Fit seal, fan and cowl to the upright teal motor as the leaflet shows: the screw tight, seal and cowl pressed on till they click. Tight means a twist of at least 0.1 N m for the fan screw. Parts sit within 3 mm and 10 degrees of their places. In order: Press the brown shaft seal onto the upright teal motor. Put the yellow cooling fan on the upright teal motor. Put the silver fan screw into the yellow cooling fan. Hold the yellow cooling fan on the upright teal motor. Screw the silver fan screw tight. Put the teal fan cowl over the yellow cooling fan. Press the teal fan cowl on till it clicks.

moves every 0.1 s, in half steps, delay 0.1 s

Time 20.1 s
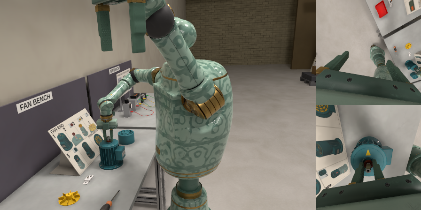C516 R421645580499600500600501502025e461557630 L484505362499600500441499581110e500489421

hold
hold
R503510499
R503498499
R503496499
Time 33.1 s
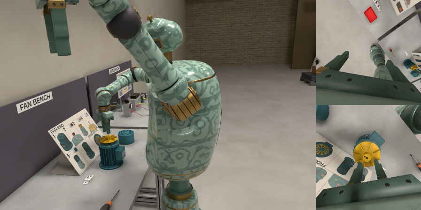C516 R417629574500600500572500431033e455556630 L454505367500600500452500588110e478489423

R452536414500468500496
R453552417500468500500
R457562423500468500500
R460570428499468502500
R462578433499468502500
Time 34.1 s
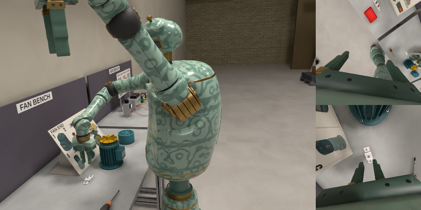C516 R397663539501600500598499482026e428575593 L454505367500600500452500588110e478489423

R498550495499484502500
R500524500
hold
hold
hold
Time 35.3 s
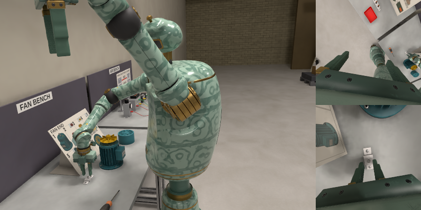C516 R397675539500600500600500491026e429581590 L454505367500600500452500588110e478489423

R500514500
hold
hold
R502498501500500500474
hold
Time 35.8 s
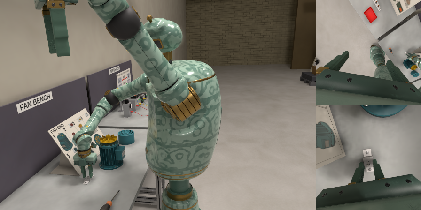C516 R397677539500600500600500491010e429582590 L454505367500600500452500588110e478489423

hold
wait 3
R500472500499492502500
R502442501499478502500
R504416506500456500500
R508404512501434498500
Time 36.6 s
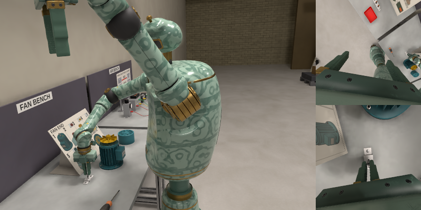C516 R397669539499600500600501502010e428575594 L454505367500600500452500588110e478489423

R513396522503424499500
R520398532502420501500
R526404543502420501500
R531412553503420499500
R537420564503422499500
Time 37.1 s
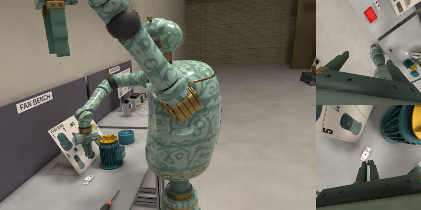C516 R402644547498600500576501565010e432556607 L454505367500600500452499588110e478489423

R541428570503422499500
R544440578503420499500
R547450581503420499500
R552464587503420499500
R552478587503424497500
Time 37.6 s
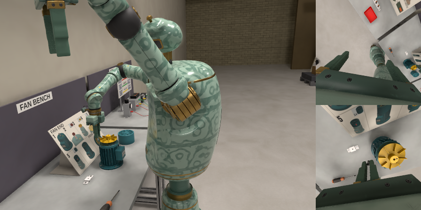C516 R413628566499600499516501599010e450546626 L454505367500600500452499588110e478489423

R541498575503436499500
R531512553503450499500
R517514528503470499500
hold
R501500503
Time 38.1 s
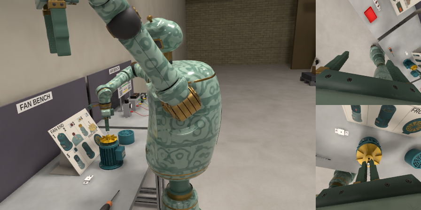C516 R421628579500600500472500596010e462549634 L454505367500600500452499588110e478489423

hold
hold
hold
hold
hold
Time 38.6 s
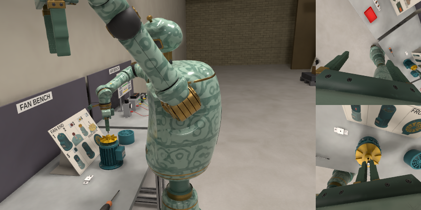C516 R421628580500600500472500596010e462549634 L454505367500600500452500588110e478489423

R498512499
R496522499
R498526499
R498524499
R500522500
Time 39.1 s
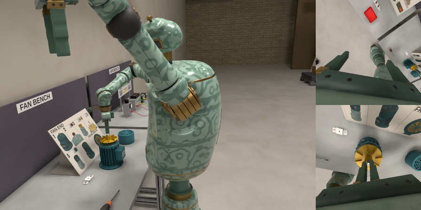C516 R420633579500600500472500596010e460550633 L454505367500600500452500588110e478489423

R502520501e500514500
R502512501
hold
hold
R502510501498546499500
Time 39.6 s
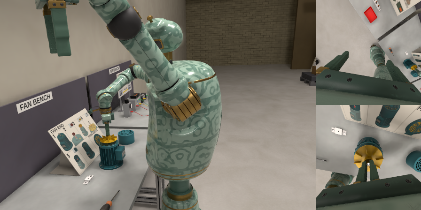C516 R420635579500600500472500596010e460551633 L454505367500600500452499588110e478489423

R502510501498592499500
R502510501498614499500
R500510500498616499500
R500510500498618499500
R500510500496618499500
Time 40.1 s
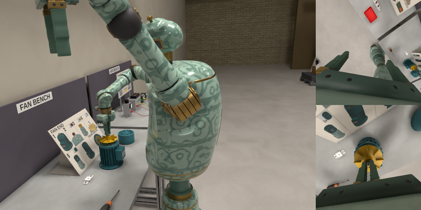C516 R421635580500600501561500579010e461553633 L454505367500600500452499588110e478489423

R500508500496616500500
R501508498497616501500e500502500
R501508498498618499500
R501508498498616499500
R498508499498616499500
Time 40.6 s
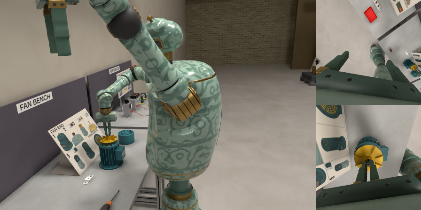C516 R421635580500600500599500487010e462555634 L454505367500600500452499588110e478489423

R498508499498618499500
R498508499497618501500
R498508499497616501500
R498506499498616499500
R498506499498616499500e496498499
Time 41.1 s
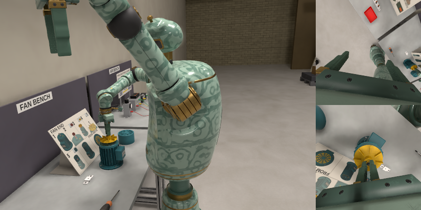C516 R421635580500600500539500408010e462557634 L454505367500600500452499588110e478489423

R498506499500618500500
R497506501500618500500
R497506501497616501500
R497506501497616501500
R497506501498616499500
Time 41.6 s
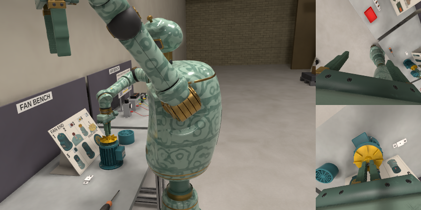C516 R421635579500600500440500420010e463557634 L454505367500600500452499588110e478489423

R497506501498618499500
R497504501500618500500
R497504503500618500500
R499504504498618499500
R499504502498618499500e500500500
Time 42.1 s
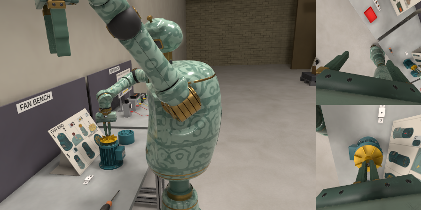C516 R421635579500600500401500512010e463559634 L454505367500600500452499588110e478489423

R499504502500616500500
R499504502498610499500
R499504502498578499500e507516503
R499504502500544500500
R500504500500524500500
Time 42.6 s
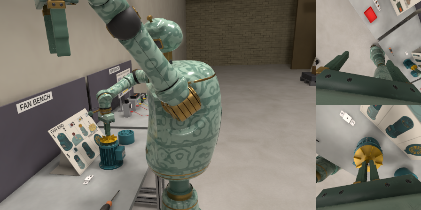C516 R421635579500600500438500578010e464562634 L454505367500600500452500588110e478489423

R499504502500520500500
R499502502500520500500
R501502503500520500500
R499502502500520500500
R501502503500520500500
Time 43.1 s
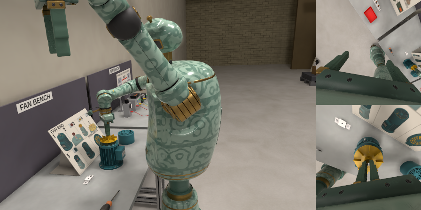C516 R421635579500600500452500588010e468574634 L454505367500600500452499588110e478489423

R500502504500520500500
R500502504500522500500
R500502504500522500500
R500504504500520500510
R500504504500512500508
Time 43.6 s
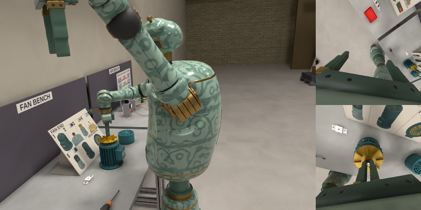C516 R420635579500600500469500595015e471585631 L454505367500600500452499588110e478489423

hold
R502498501
hold
R500504500
R500508500
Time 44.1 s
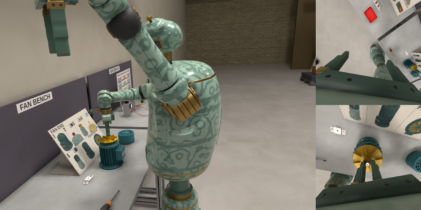C516 R421636580500600500471500596018e472586630 L454505367500600500452500588110e478489423

R500508500
hold
hold
R500500500
R500496500500492500500
R500494500500456500500
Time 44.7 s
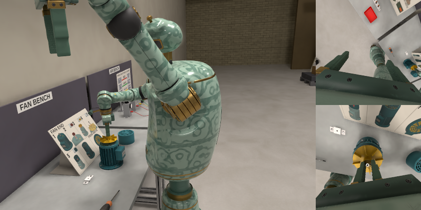C516 R420636580500600500469500595018e472586630 L454505367500600500452500588110e478489423

R500496500500416500500
R502496501500394500500
R503498499500388500500
R501498498502388501500
R500498500502390501500
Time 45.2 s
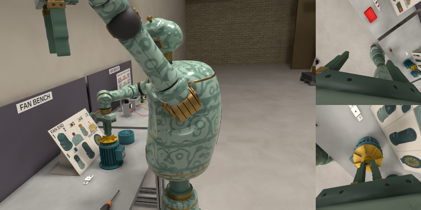C516 R421635580500600500406500535018e470579633 L454505367500600500452500588110e478489423

R500498500500390500500
R500498500500390500500
R500498500502390501500
R500498500502390501500
R500498500500388500500
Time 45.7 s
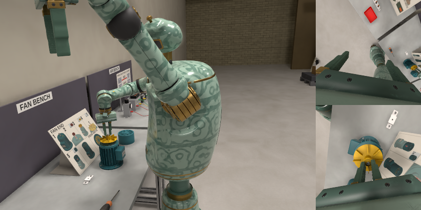C516 R420635580500600500419500441018e468574634 L454505367500600500452500588110e478489423

R502498501500388500500
R502500501502390501500
R500500500502390501500
R501498498500390500500
R500498500500388500500
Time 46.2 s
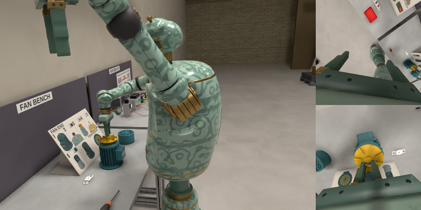C516 R421635580500600500506500400018e467571634 L454505367500600500452500588110e478489423

R500498500500388500500
R500500500502388501500
R501500498502390501500
R500498500500390500500
R500498500500390500500
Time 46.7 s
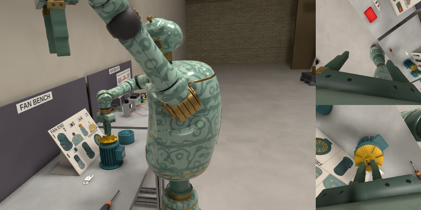C516 R420635579500600500587500451018e466569634 L454505367500600500452500588110e478489423

R502500501500388500500
R502500501502388501500
R500500500502390501500
R500500500500390500500
R500500500500390500500
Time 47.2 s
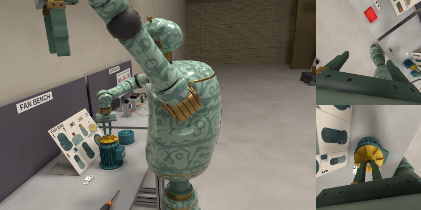C516 R421635580500600500588500548018e466567634 L454505367500600500452500588110e478489423

R500500500502390501500
R503500499502396501500
R501500498500434500500
R500500500500474500500
hold
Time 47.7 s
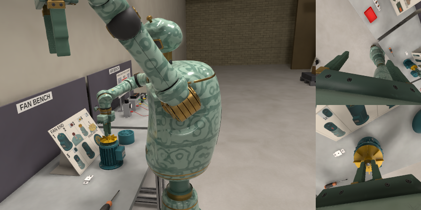C516 R421635580500600500537500593018e466566635 L454505367500600500452500588110e478489423

R500498500500500500483
hold
hold
hold
R502498501500508500500
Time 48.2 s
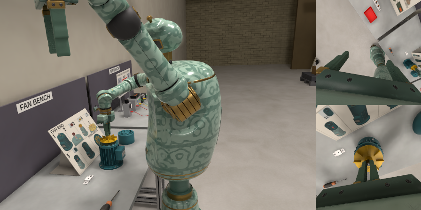C516 R420635579500600500537500593010e466566634 L454505367500600500452500588110e478489423

R502498501500544500500
R502500501500586500500
R502500501498606499500
R500500500498610499500
R500500500498610499500
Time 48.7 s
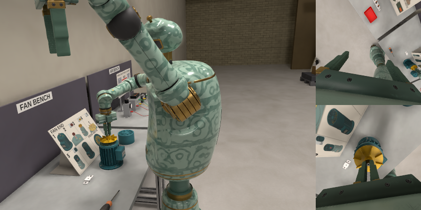C516 R421635580500600500588500547010e466567634 L454505367500600500452500588110e478489423

R500500500498610499500
R500500500498612499500
R500500500500612500500
R498500499500612500500
R498500499500610500500
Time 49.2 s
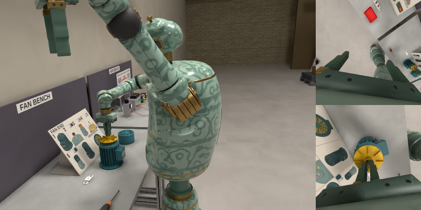C516 R421635580500600500587500450010e467569634 L454505367500600500452500588110e478489423

R497500501499610502500
R497500501497610501500
R497500501497610501500
R497500501500610500500
R497500503500612500500
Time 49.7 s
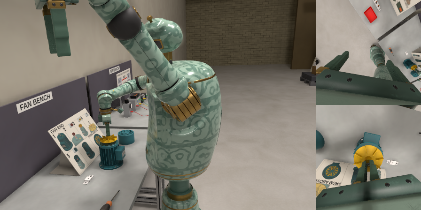C516 R421635579500600500506500400010e467572634 L454505367500600500452499588110e478489423

R497500503499612502500
R497500503499610502500
R497500503500612500500
R497502503500612500500
R498502506500612500500
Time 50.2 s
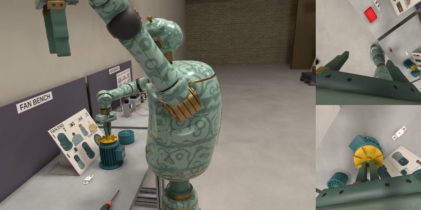C516 R421635579501600500419500442010e468575633 L454505367500600500452499588110e478489423

R498502506500610500500
R498502506500610500500
R498502506500612500500
R500502506500612500500
R500502506500612500500
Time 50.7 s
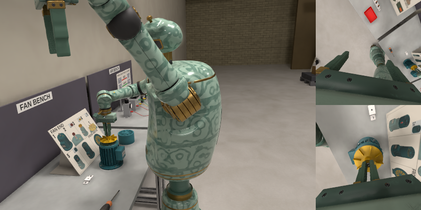C516 R421635579500600500407500536010e470580632 L454505367500600500452499588110e478489423

R500502506500612500500
R500502506500610500500
R502502507500604500500
R502502505500566500500
R502502505500526500500
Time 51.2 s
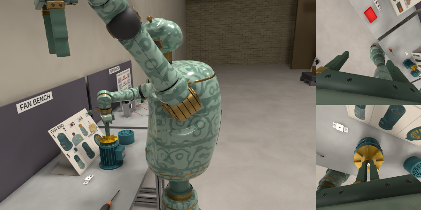C516 R420635579500600500469500595010e472586630 L454506367500600500452499588110e478489423

hold
R502502505501500498500
hold
hold
R502502505500498500510
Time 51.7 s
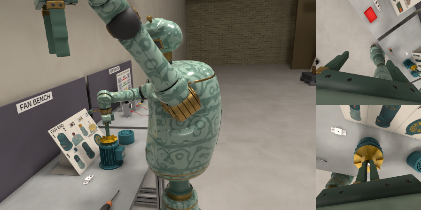C516 R420635579500600500471500596010e472586630 L454506367500600500452499588110e478489423

R502502505500498500508
hold
hold
R501498498501492498500
R501498498503456499500
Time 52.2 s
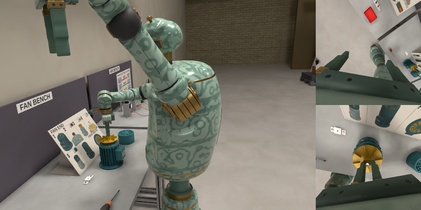C516 R421636580500600500469500595018e472586631 L454505367500600500452500588110e478489423

R500498500502416501500
R499498502502392501500
R502498501500388500500
R501498498500390500500
R501498498500390500500
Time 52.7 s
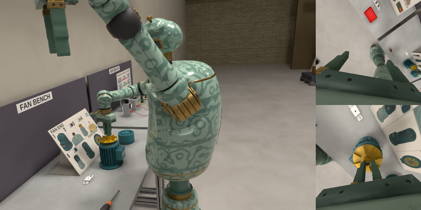C516 R421636580500600500407500536018e470579633 L454505367500600500452500588110e478489423

R500498500500390500500
R502498501502388501500
R500498500502388501500
R500498500502390501500
R500500500500390500500
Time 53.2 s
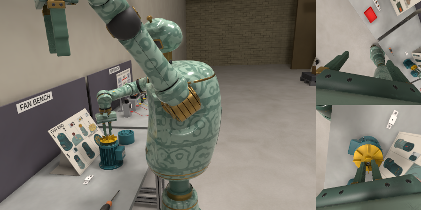C516 R420635580500600500419500441018e468574634 L454505367500600500452500588110e478489423

R502500501500388500500
R500498500500390500500
R500498500502390501500
R500500500502390501500
R501500498500390500500
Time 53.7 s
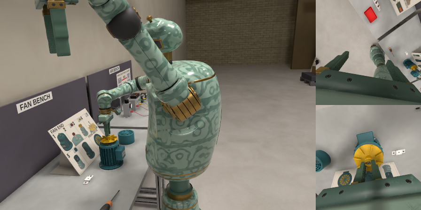C516 R420635580500600501506501400018e467571634 L454505367500600500452500588110e478489423

R501498498500390500500
R500498500502390501500
R502500501502388501500
R502500501500388500500
R500498500500390500500
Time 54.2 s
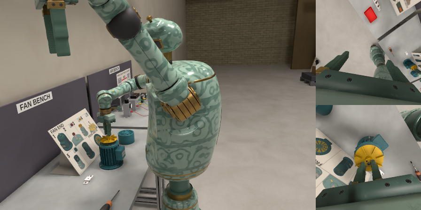C516 R421635580500600500588500452018e466569634 L454505367500600500452500588110e478489423

R500498500500390500500
R500500500502390501500
R500502500502390501500
R500500500500388500500
R502500501500390500500
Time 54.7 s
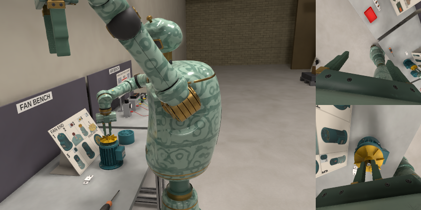C516 R420636580500600500588500548018e466567634 L454505367500600500452500588110e478489423

R500500500502390501500
R501500498502396501500
R501498498500434500500
R502498501500474500500
hold
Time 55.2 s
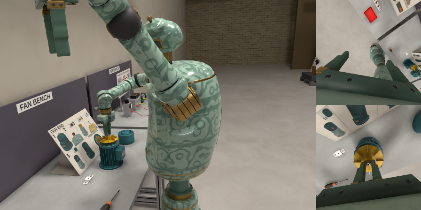C516 R421635580500600500537500593018e466566635 L454505367500600500452500588110e478489423

R500500500500500500483
hold
hold
hold
R502500501500508500500
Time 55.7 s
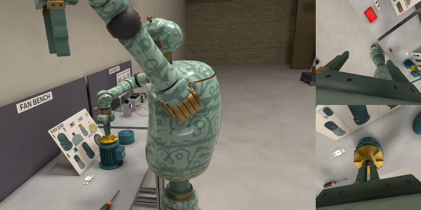C516 R421635579500600500537501593010e466566634 L454505367500600500452500588110e478489423

R502500501500546500500
R502500501500586500500
R500500500498606499500
R500500500498610499500
R500500500498610499500
